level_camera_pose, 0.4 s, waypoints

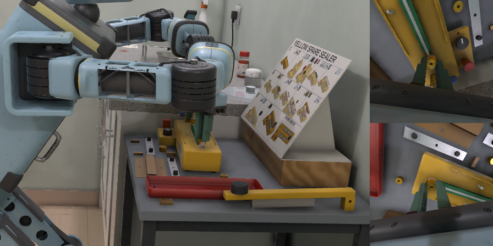R 85 443 1572, -1 100 0, -63 0 77, 19. L 66 443 1781, 0 100 0, -87 0 49, 19. Base. Camera 536, 2 25 97, 100 -9 0
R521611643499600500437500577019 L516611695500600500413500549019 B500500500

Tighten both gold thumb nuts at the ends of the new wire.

R521611643500600499524501597011 L517611695501600500487500599011
